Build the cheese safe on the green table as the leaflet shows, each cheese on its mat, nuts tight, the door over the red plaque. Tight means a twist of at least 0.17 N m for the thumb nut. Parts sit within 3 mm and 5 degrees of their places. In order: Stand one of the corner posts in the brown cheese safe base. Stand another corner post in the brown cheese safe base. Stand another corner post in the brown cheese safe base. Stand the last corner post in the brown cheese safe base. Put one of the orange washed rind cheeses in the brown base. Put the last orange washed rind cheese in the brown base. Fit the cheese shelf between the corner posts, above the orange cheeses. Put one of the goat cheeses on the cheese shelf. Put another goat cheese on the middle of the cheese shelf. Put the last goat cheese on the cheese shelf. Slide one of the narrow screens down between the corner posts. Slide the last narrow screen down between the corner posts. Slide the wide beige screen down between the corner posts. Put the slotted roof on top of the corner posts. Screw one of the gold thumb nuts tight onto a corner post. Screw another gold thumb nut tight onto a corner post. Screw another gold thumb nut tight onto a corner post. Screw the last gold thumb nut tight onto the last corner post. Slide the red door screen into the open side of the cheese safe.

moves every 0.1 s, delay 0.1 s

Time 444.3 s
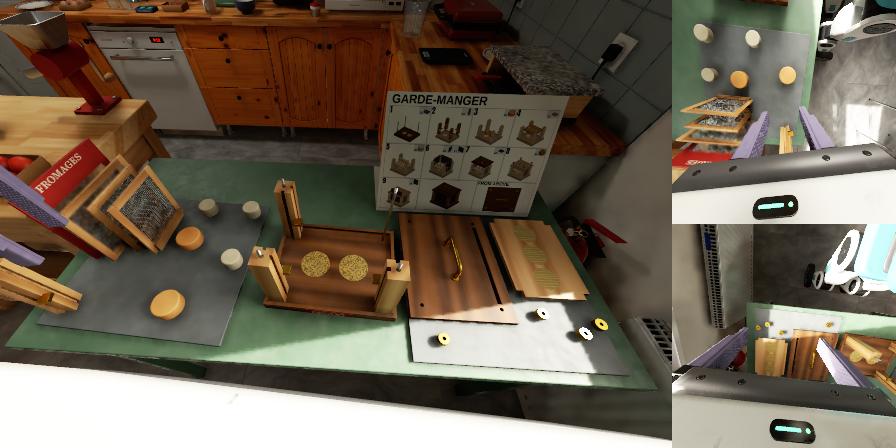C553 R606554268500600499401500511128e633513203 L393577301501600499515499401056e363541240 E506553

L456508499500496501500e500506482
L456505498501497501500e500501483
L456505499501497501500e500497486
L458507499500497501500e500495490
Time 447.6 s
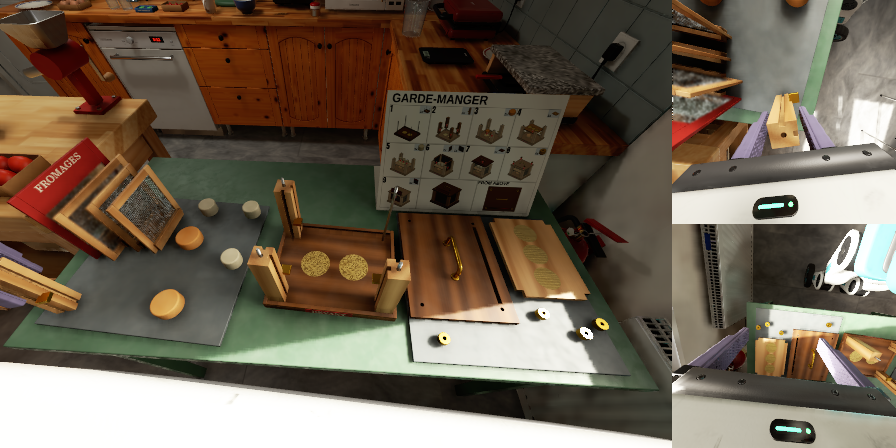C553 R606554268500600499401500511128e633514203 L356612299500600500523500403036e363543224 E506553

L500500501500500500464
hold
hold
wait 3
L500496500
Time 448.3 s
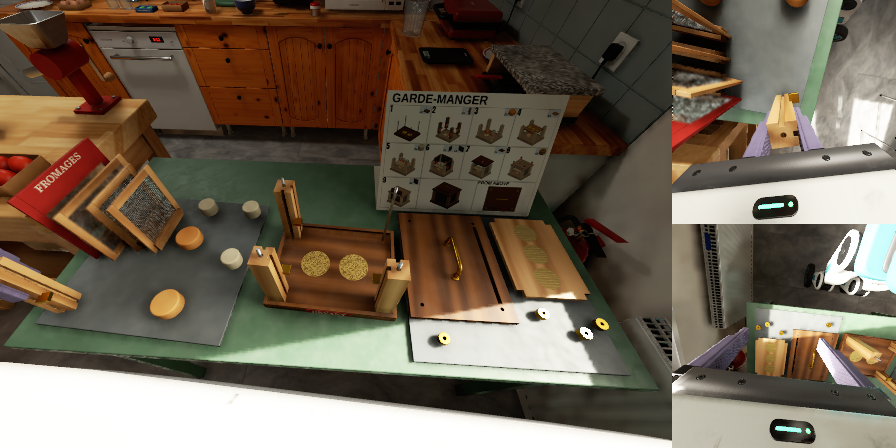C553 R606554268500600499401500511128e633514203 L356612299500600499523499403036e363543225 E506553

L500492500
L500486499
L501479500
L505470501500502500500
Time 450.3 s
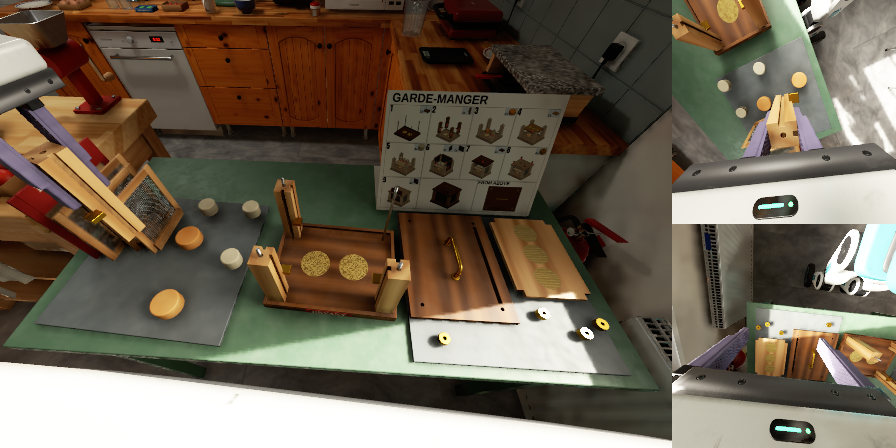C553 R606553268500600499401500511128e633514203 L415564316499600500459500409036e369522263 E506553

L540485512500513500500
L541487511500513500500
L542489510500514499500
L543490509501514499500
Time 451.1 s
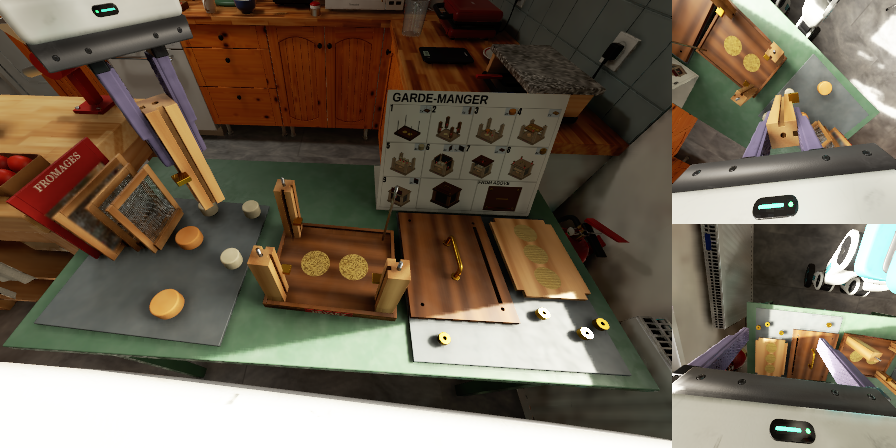C553 R606554268500600499401500511128e633514203 L452555324499600500424499434036e391508287 E506553

L543499507501515500500
L543500507501515500500
L543500507500515499500
L543499506500515499500e535493516
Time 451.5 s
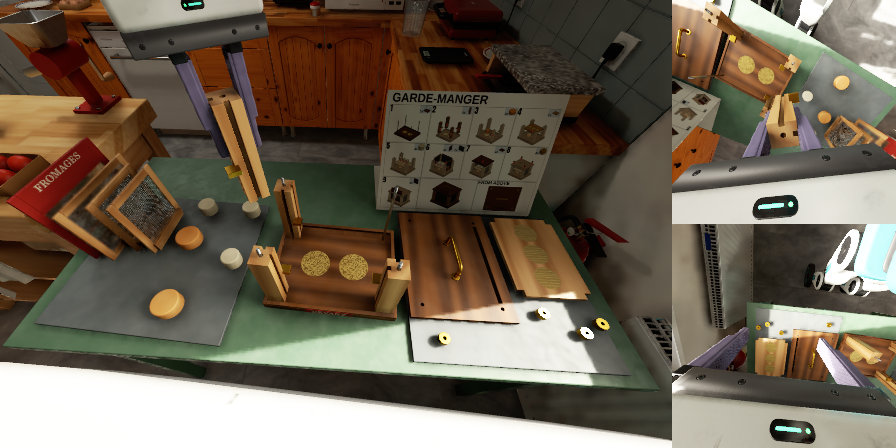C553 R606554268500600499401500511128e633514203 L471555327499600500411499454036e405506297 E506553

L544499505501515500500
L545500505501515500500
L545501506500515499500
L543501507500514499500
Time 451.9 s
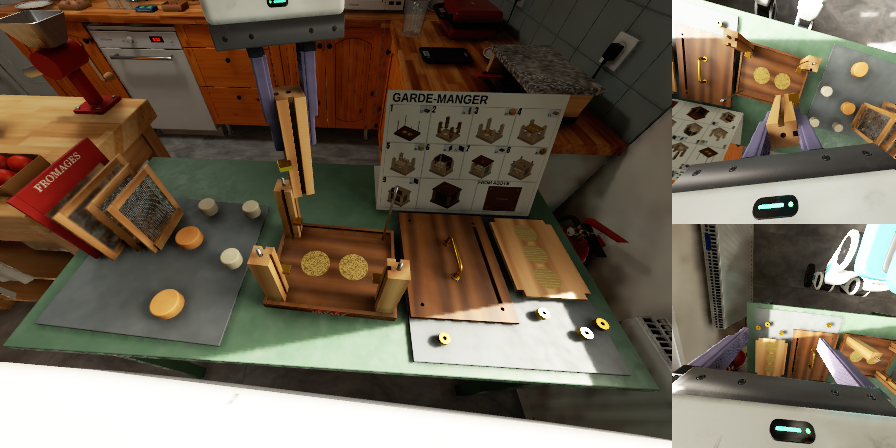C553 R606554268500600499401500511128e633514203 L491555330499600500403499475036e423504303 E506553

L541501508501513500500
L539502507501512500500
L536502507501511499500
L531502507501509499500
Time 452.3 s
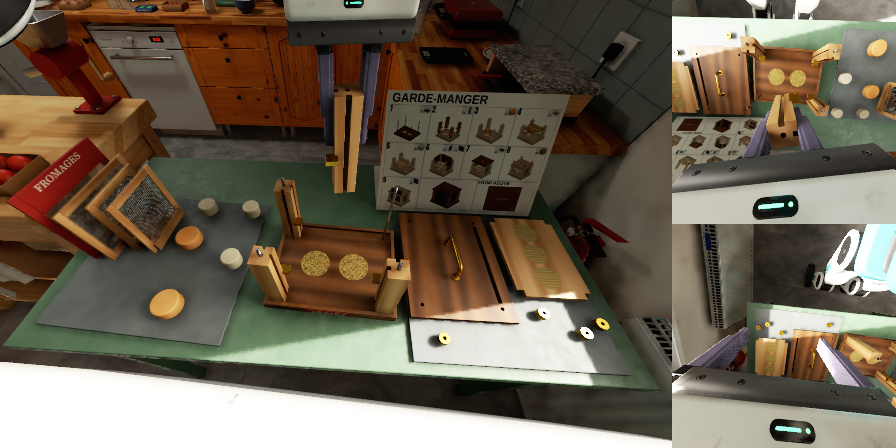C553 R606554268500600499401500511128e633514203 L508556333499600500400499494036e441505305 E506553

L527503506501507500500
L525503506500506500500
L524504506500505499500
L522504505501504499500
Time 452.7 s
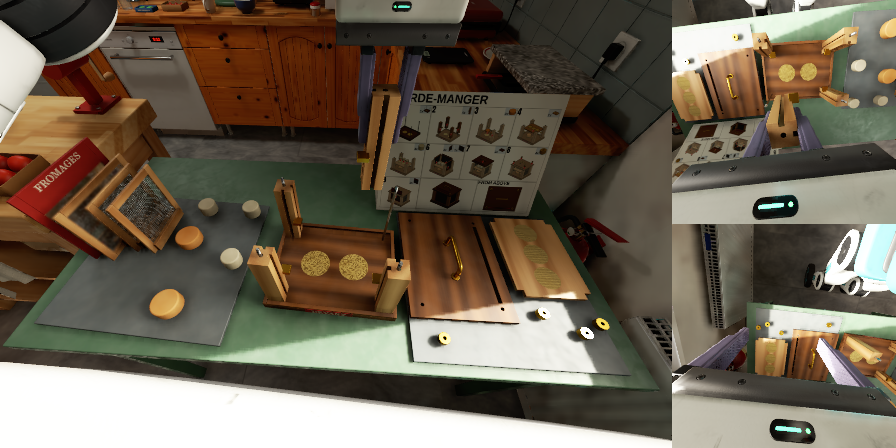C553 R606554268500600499401500511128e633514203 L519558335500600500400500504036e453507305 E506553

L520503505501504500500
L519502505500504500500
L518503505500503500500
L514503504501502500500
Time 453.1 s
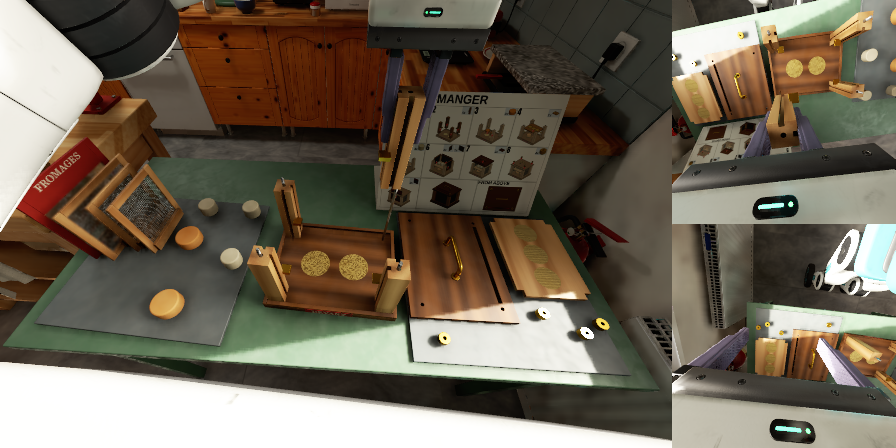C553 R606554268500600499401500511128e633514203 L528559337500600500400500509036e464508302 E506553

L509502503
hold
L501500500
hold
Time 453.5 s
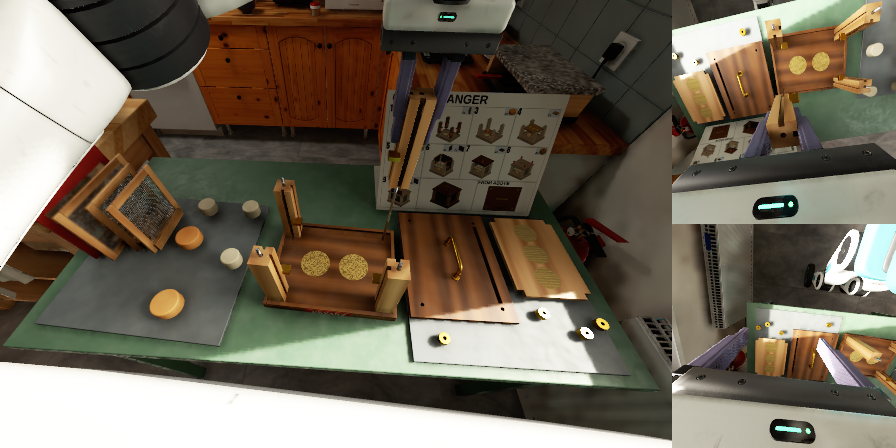C553 R606554268500600499401500511128e633514203 L530560338500600501401500510036e467509301 E506553

hold
L500501500500501500500
L500502500
L500503499
L500503499499500500500
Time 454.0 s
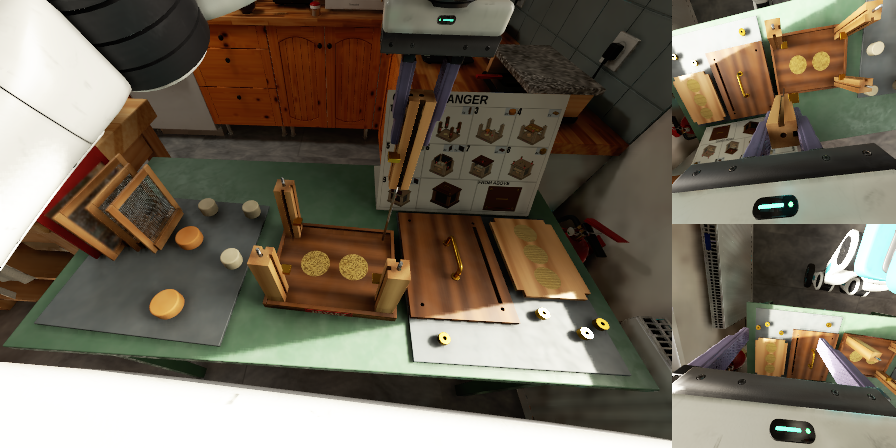C553 R606554268500600499401500511128e633514203 L531561338500600501401500511036e467509302 E506553

L501503499
hold
L500500500
hold
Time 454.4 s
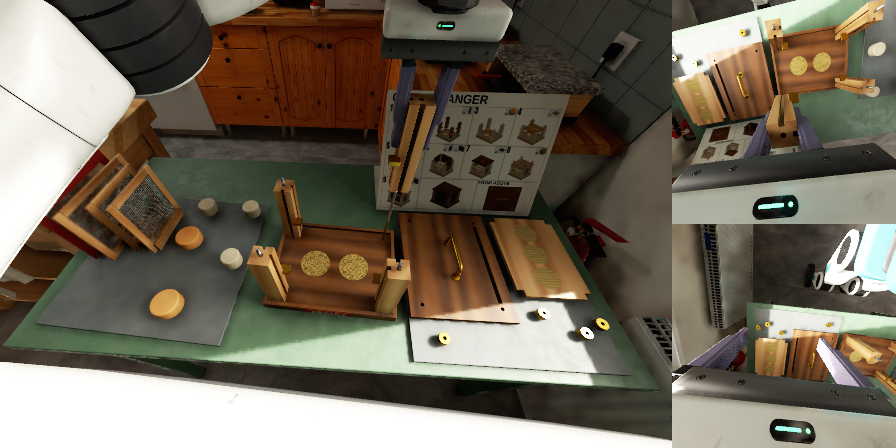C553 R606554268500600499401500511128e633514203 L531562338500600500401500511036e467510302 E506553

hold
L500500500
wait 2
L500501500
L499502500
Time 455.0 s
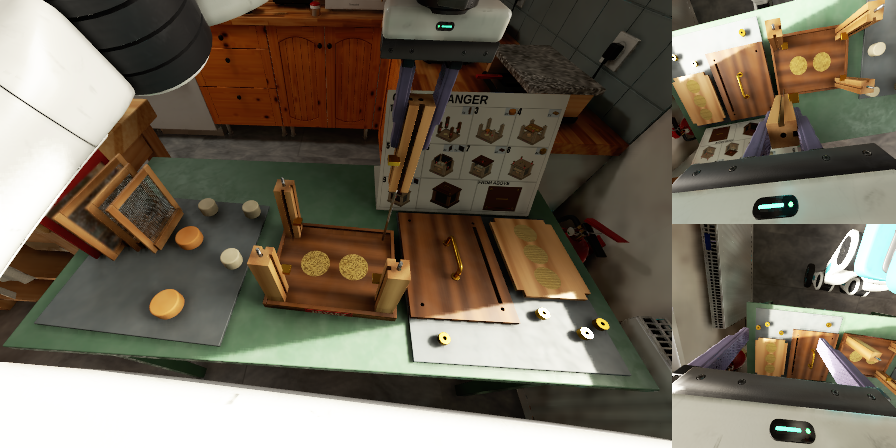C553 R606554268500600499401500511128e633514203 L531562338500600500401500511036e467510302 E506553

L499503500
L499503499
L500504499
L500504500
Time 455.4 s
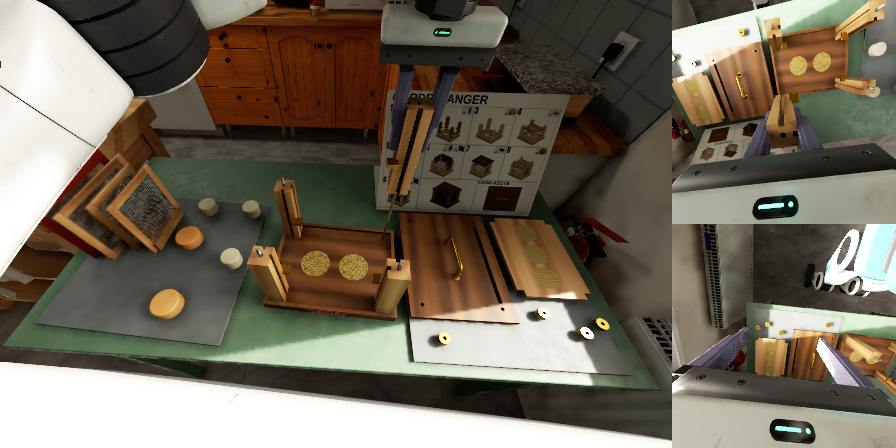C553 R606554268500600499401500511128e633514203 L530564338500600500401500511036e466511302 E506553

L500503500
hold
L500500500
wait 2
L500502500
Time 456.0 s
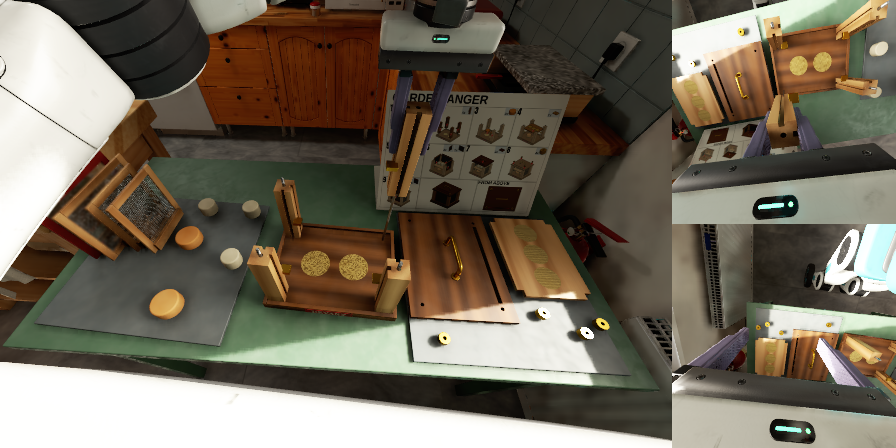C553 R606554268500600499401500511128e633514203 L530565338500600500401500511036e466511303 E506553

L500504500
L500506501
L500507501500501500500
L500508500
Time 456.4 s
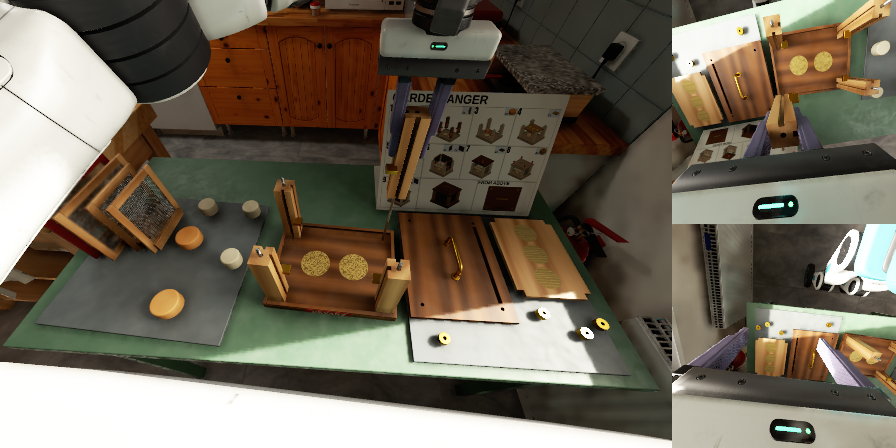C553 R606554268500600499401500511128e633514203 L531567338500600500401500512036e466512303 E506553

L499508500
L499510500
L500512500
L501514500
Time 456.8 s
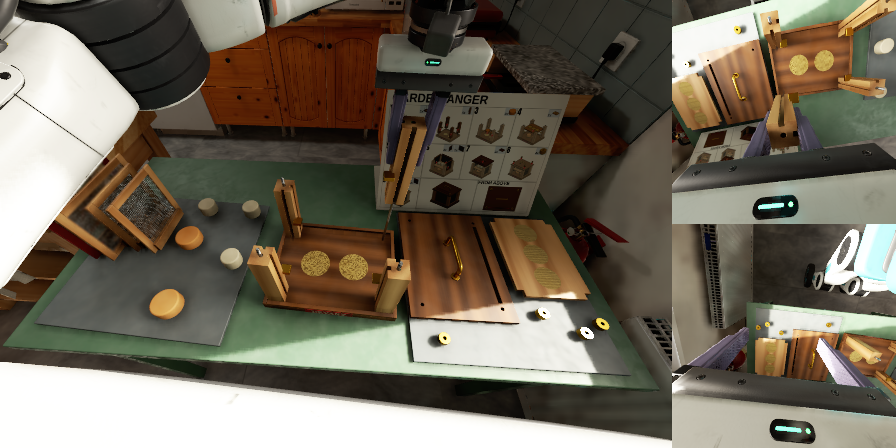C553 R606554268500600499401500511128e633514203 L530572338500600500401500512036e465515304 E506553

L500515500
L499516500
L499515500e497503502
L500515500
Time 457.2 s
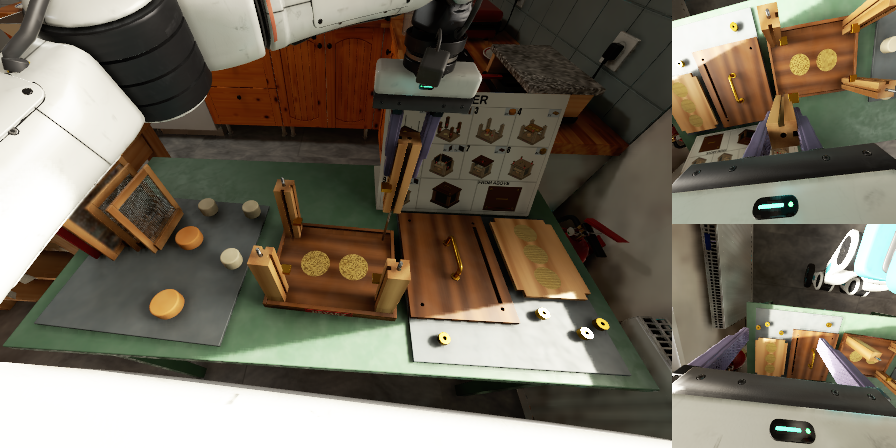C553 R606554268500600499401500511128e633514203 L530579338500600500401500512036e463517305 E506553

L500514500
L500515500
L500515500
L500515500
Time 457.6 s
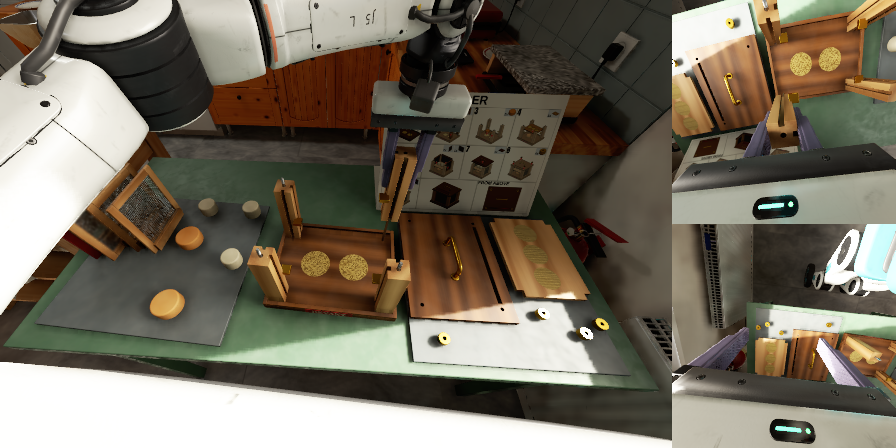C553 R606554268500600499401500511128e633514203 L530586338500600500401500512036e463520306 E506553

L500515500
L500514500
L500515500
L500515501
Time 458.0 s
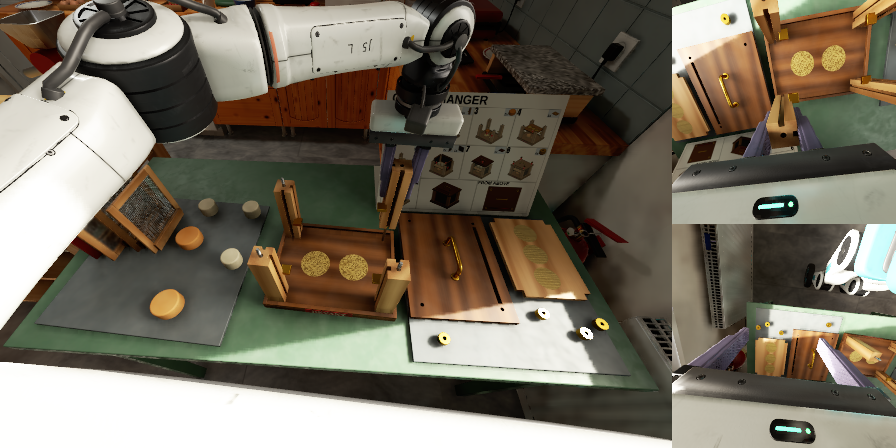C553 R606554268500600499401500511128e633514203 L530593338500600500401500512036e462524307 E506553

L500515501
L501515501
L501516501
L500515501
